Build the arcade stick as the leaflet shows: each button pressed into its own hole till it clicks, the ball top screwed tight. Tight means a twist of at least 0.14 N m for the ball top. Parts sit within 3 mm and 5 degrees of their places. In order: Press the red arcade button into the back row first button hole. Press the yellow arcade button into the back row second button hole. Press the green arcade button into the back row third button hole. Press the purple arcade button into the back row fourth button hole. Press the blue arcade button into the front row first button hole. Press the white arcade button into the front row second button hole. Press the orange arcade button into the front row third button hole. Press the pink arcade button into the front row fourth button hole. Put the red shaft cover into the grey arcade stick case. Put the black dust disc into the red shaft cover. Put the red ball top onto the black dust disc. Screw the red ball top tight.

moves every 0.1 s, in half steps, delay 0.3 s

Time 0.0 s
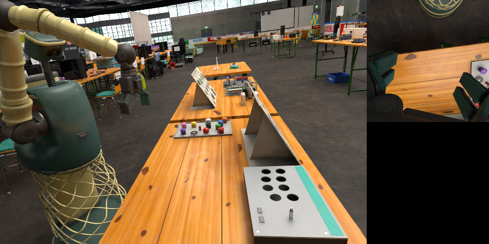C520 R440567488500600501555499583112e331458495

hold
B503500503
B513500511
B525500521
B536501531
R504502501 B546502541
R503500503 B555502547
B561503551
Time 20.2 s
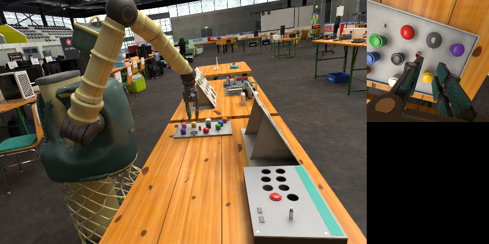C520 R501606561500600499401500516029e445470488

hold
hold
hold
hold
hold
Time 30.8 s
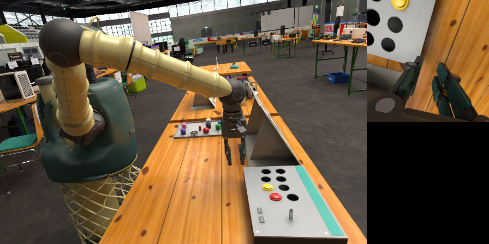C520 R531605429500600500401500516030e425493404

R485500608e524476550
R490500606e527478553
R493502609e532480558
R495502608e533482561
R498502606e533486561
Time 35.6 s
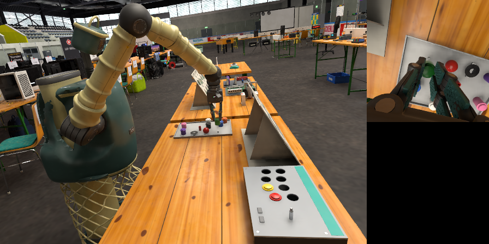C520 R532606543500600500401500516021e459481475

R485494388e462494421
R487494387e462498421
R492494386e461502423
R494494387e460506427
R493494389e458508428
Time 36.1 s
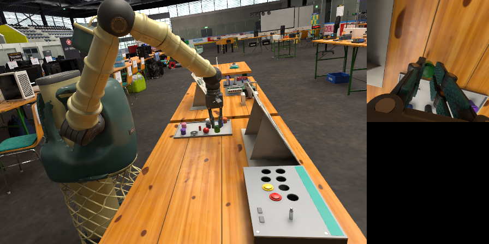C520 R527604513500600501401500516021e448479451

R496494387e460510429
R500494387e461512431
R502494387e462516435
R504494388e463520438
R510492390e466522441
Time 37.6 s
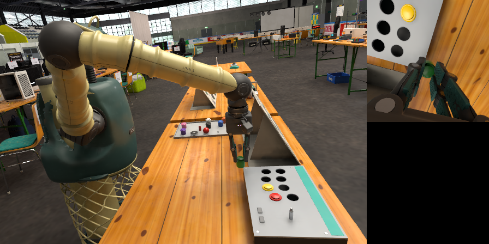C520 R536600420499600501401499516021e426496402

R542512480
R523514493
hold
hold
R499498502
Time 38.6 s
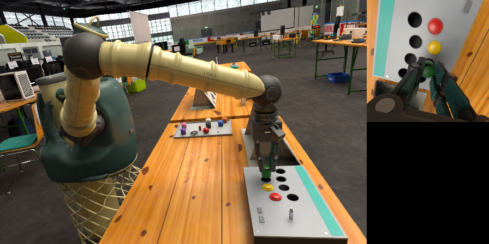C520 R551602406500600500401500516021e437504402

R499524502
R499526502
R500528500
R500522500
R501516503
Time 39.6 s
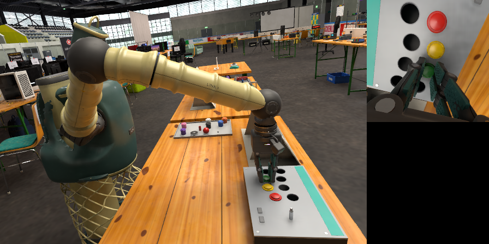C520 R551612406499600500401499516021e440507402

hold
R502498501500500500514
R502498501500500500508
hold
hold
R497488503
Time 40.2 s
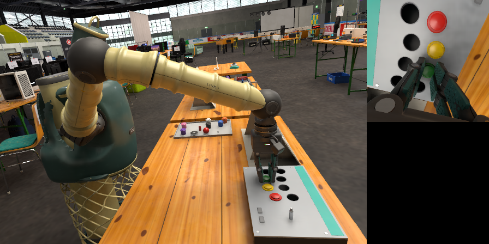C520 R551611406499600500401499516027e440507402

R494468506
R478460518e470480495
R453470537
R434486555
R428494569500500500500
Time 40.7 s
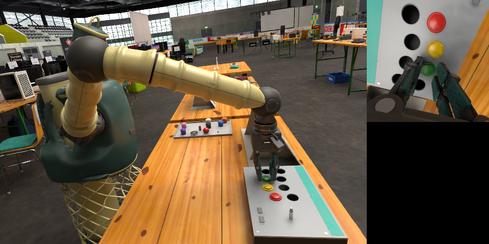C520 R550609407499600500401499516029e439506402

R429498578
R432500583
R437502587e474468517
R441502593e481470519
R445500594e488470526
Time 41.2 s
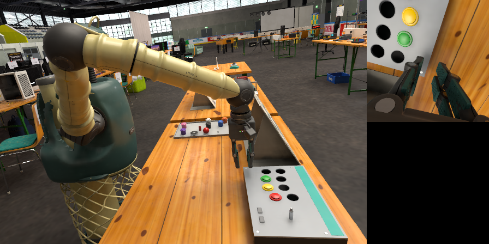C520 R535605422500600500401500516029e427496402

R449500595e492468531
R451502596e497468537
R455500597e502470540
R457502597e507472544
R459502598e510472547
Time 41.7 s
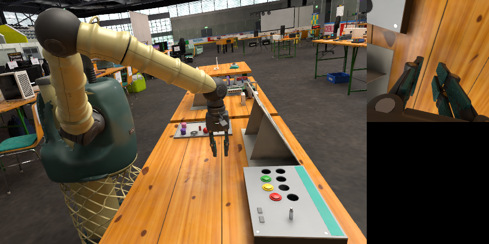C520 R520605447500600500401500516029e422487409

R458502600e512472550
R458500600e513472552
R460500599e514474555
R460502599e515476559
R462502601e516478562
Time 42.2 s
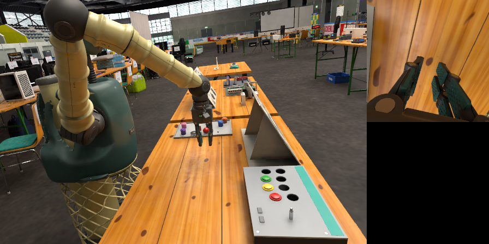C520 R508605473500600500401500516029e424478423

R464502602e517480564
R466500602e519482567
R468500603e520482571
R469500604e519484573
R468502603e517488572
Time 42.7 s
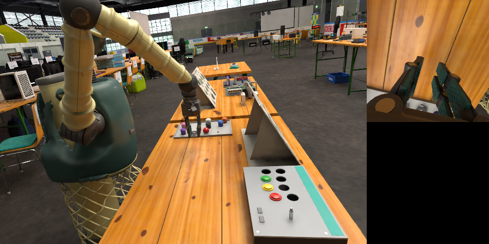C520 R498605500500600500401500516029e428471440

R468502603e516490574
R468500603e514492574
R471502598e513494571
R475504586e511498564
R481508565e513500550
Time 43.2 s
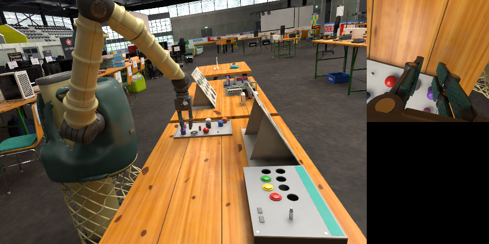C520 R489606528500600499401500516029e432466461

R489516543e514504536
R495516522e512506521
Re506504506
R499500502500500500500
hold
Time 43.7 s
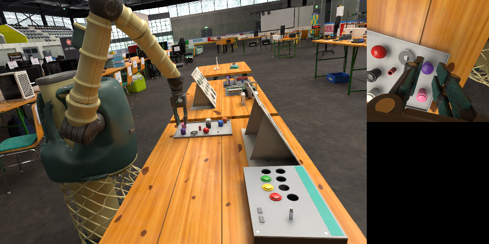C520 R484608547500600500401500516029e435465478

hold
R501526504
R500550506
R500546506
R501524503
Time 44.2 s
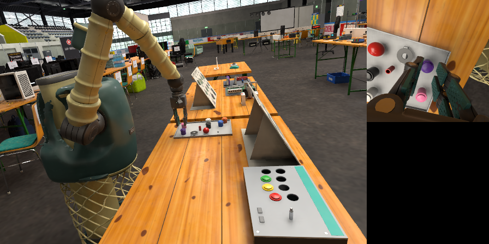C520 R483609549500600500401500516029e436465479

R500508500
hold
R500502500
hold
R500502500500500500490
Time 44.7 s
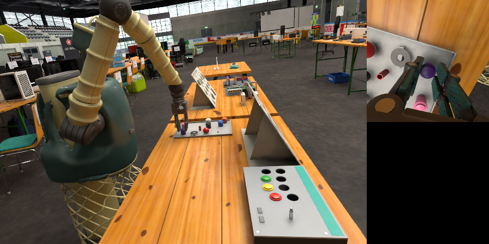C520 R483617550500600500401500516029e441468485

R500502500500500500490
R500502500500500500490
R500506500500500500478
hold
hold
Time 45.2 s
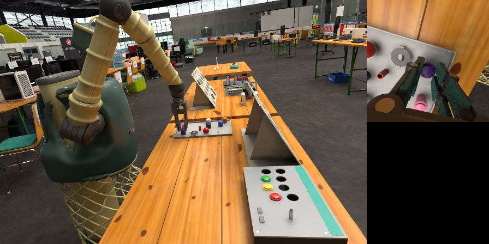C520 R483617550500600500401500516022e440467485

R500504500
R501502498
R501496496
R504484489
R506472475
R514472448
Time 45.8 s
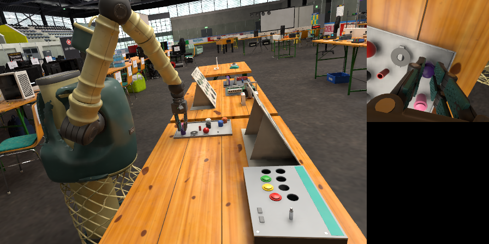C520 R483617550500600500401500516021e440468485

R522480423e489502421
R528486406
R531488396
R530488392
R532488393
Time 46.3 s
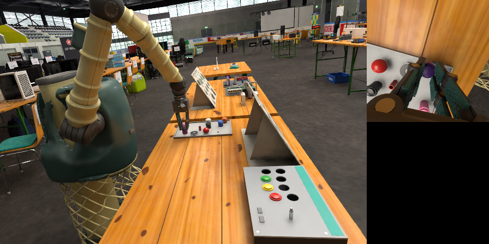C520 R487611536500600501401500516021e437466472

R533488395
R535488396
R537488396e478520422
R539490395
R539490395
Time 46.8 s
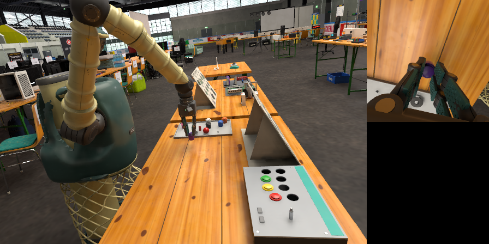C520 R495608507500600501401500516021e431469448

R539488397
R541486396
R543488396e481528441
R546488399e486530445
R550488401e492528453
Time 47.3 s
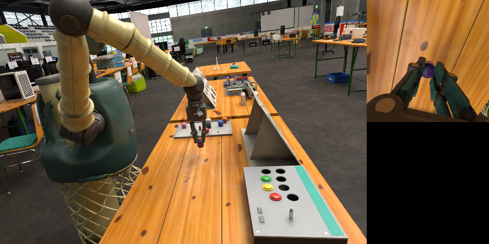C520 R505606479500600501401499516021e424476427

R552486401e496528459
R554488402e499530462
R557488407
R562488409
R568488412
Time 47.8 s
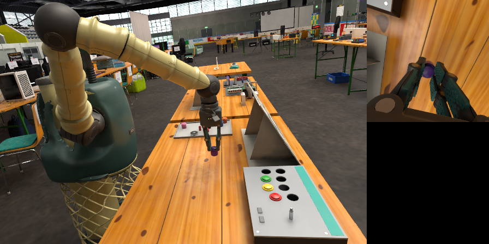C520 R517603451499600501401499516021e421484412

R573488416
R580490425e543536490
R589492436
R589496457
R581498477
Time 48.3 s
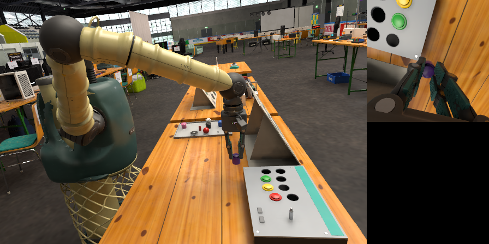C520 R534600426499600501401499516021e425493405

R559504491
R536512499
R516510501
hold
R501496503
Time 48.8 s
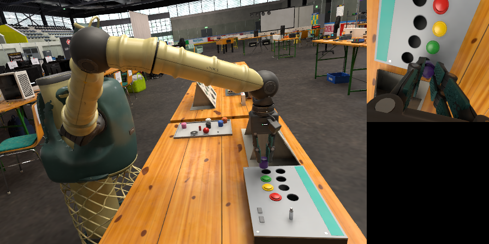C520 R553600417499600500401499516021e440501407

hold
hold
hold
R499506502
R500514500
R500522500
